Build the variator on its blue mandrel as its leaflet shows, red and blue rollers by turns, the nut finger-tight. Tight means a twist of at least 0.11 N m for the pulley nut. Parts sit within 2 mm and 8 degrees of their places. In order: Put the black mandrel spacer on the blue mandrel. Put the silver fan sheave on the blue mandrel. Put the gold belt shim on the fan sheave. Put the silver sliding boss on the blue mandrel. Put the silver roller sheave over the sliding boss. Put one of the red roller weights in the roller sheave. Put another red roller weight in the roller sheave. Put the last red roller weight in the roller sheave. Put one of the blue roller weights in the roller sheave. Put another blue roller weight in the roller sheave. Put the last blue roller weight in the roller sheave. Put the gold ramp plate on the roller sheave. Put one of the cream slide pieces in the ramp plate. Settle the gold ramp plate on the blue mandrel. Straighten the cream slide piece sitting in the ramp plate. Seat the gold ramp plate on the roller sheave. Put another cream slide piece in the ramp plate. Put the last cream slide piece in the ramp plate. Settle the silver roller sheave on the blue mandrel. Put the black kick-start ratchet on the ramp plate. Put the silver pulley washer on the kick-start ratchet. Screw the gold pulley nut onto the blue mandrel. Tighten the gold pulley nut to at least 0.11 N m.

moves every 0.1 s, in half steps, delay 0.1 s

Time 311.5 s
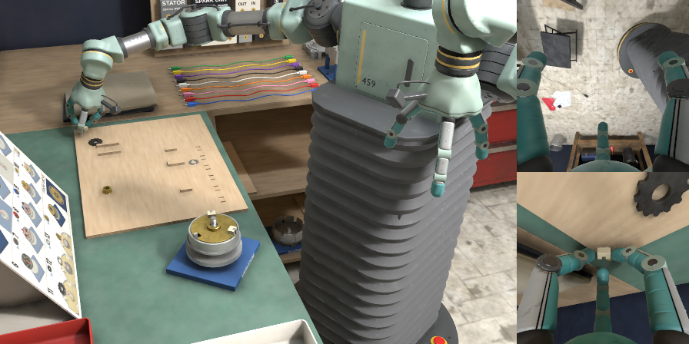C533 R376699618466593515422481440021t500482646i516510647m484510647e461629634 L569617446500600500427500568142t500582647i571459647m429459647e637575438

Rt500501500i497498499m502498499
Rt500504498i494496497m506496497
Ri494496496
Ri495496498m504498499
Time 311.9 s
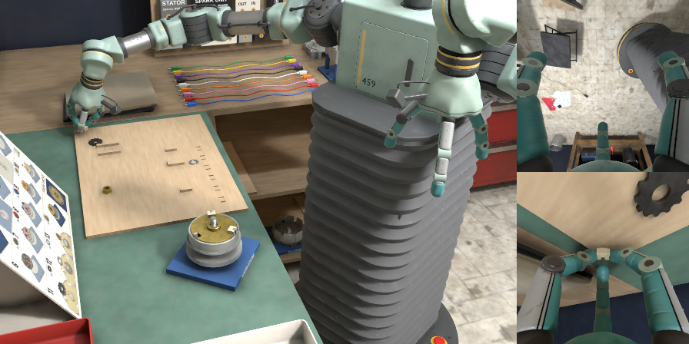C533 R376699619466593515422481440015t500483646i514509646m488506645e461630634 L569617446500600500427500568142t500582647i571459647m429459647e637575438

Rt500503499
Ri498495499
hold
hold
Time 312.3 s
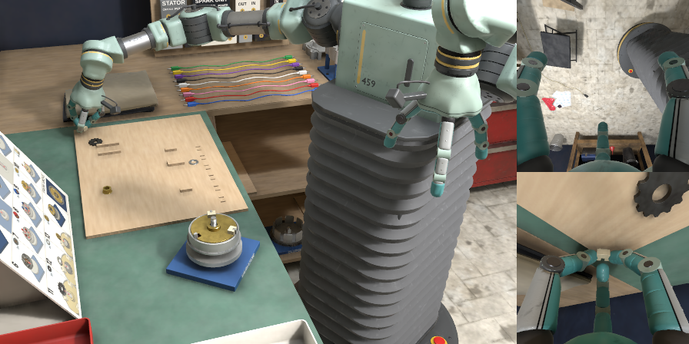C533 R376699618466593515422481440013t500483646i513509647m491505645e461629634 L569617446500600500427500568142t500582647i571459647m429459647e637575438

R504492499
R504484499
R504472499
R502462501
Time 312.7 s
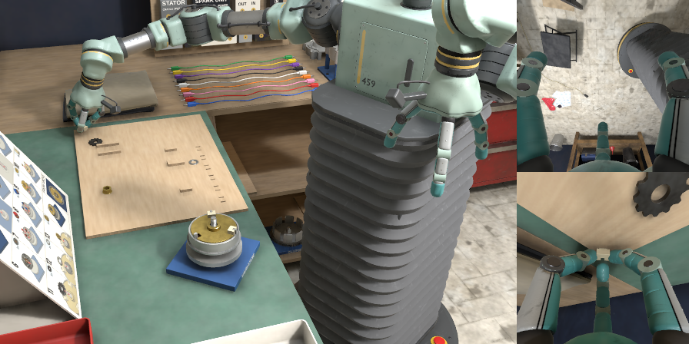C533 R376698618466593515422481440013t500483646i514509647m491505645e461629635 L569617446500600500427500568142t500582647i571459647m429459647e637575438

R502464501
R502470501
hold
hold
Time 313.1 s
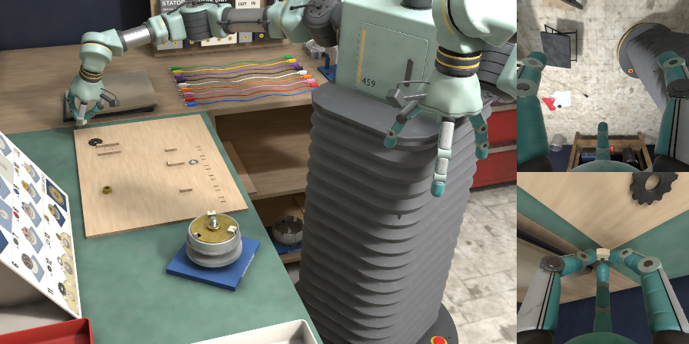C533 R376693618466593515422481440013t500483646i514509647m491505645e461627636 L569617446500600500427500568142t500582647i571459647m429459647e637575438

hold
hold
R510482491500498500500
R520462476500494500500
R540428448499488498500
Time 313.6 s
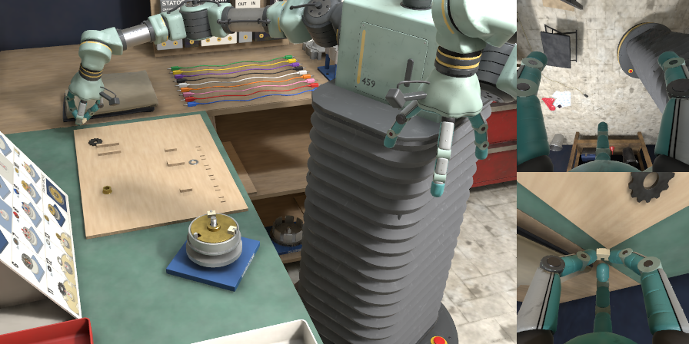C533 R376691618466593515423481439013t500483646i514509647m491505645e461626637 L569617446500600500427500568142t500582647i571459647m429459647e637575438

R557402420499480498500
R575392393497474497500
R587400377497470497500
R593430368499468496500
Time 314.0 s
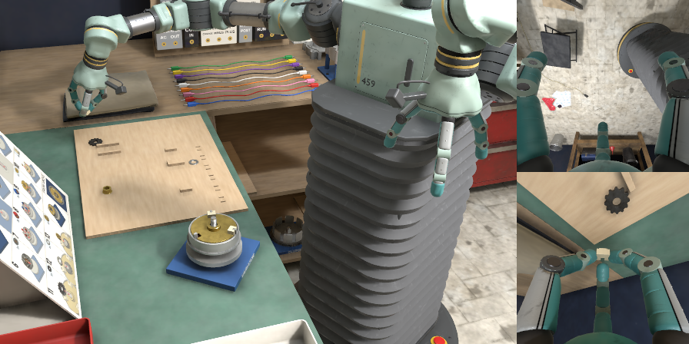C533 R386676604465593510430482431013t500483646i514509647m491505645e463620641 L569617446500600500427500568142t500582647i571459647m429459647e637575438

R594458365499468498500t500505499i497494498
R596482363499468498500t500505498m501500499
R596492363498468499500i496493497m501499499
R596496363498466499500i496494497m501500499e476516448
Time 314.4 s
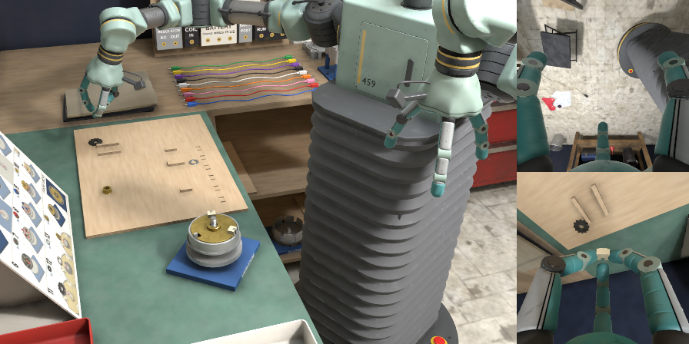C533 R401670581465594503444482419013t500483646i514509647m491505644e460621636 L569617446500600500427500568142t500582647i571459647m429459647e637575438

R594496363498466501500t500503499i497495498m499501501e472518435
R594496363499466502500e472520425
R594496363499468502500e470522413
R596498365499468502500t500504498e472520402
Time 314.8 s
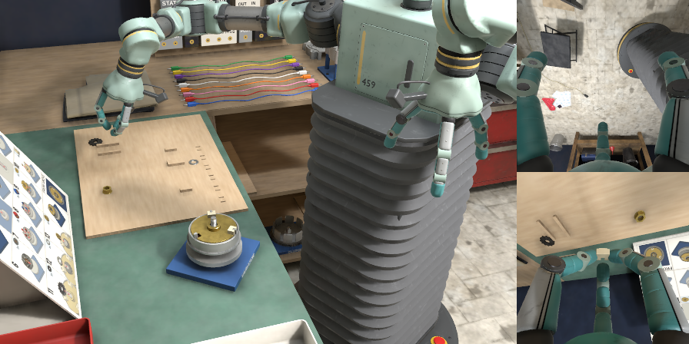C533 R417670557464593496461481410013t500483647i514508647m491505645e456624625 L569617446500600500427500568142t500582647i571459647m429459647e637575439

R594498365499468502500e474518395
R594496365499468502500
R594496365499468504500
R594496365499466504500
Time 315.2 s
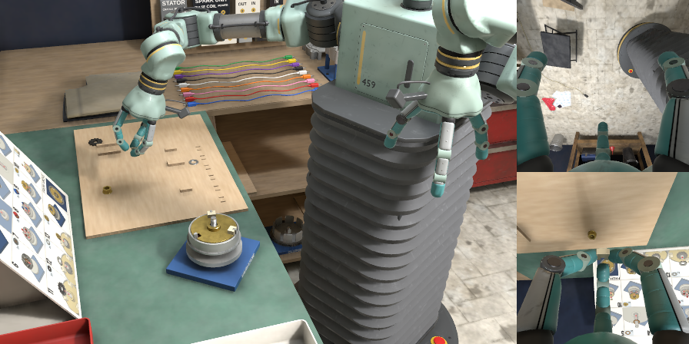C533 R432670534464593489479480404013t500483646i514508647m491506645e452627608 L569617446500600500427500568142t500582647i571459647m429459647e637575439

R596498365497466505500
R594496365497466505500
R594496365498468507500
R594496365498468507500
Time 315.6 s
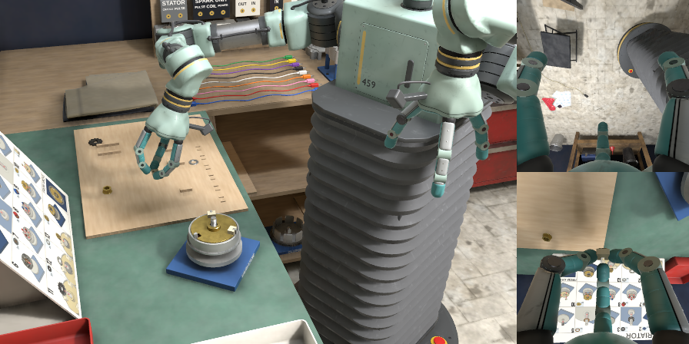C533 R448670510465592481498479402013t500483646i514508647m491506645e452628586 L569617445500600500427500568142t500582647i571459647m429459647e637575439

R594498365498468509500
R590498370498470509500
R583498383498472509500
R565504408498478507500
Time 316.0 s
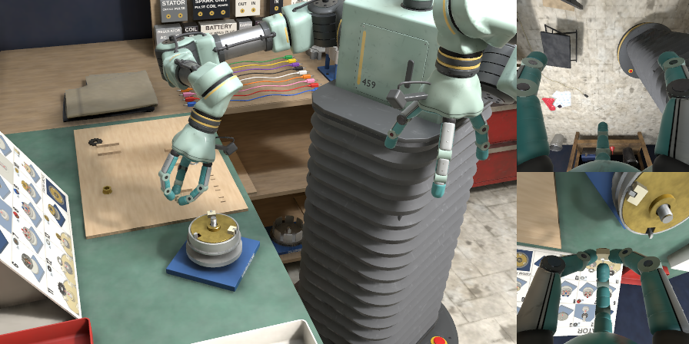C533 R463670487464590474517479404013t500483646i514508647m491506645e457627564 L569617445500600500427500568142t500582647i571459647m429459647e637575439

R546512438499484504500
R524518467
R511522487
R504516499
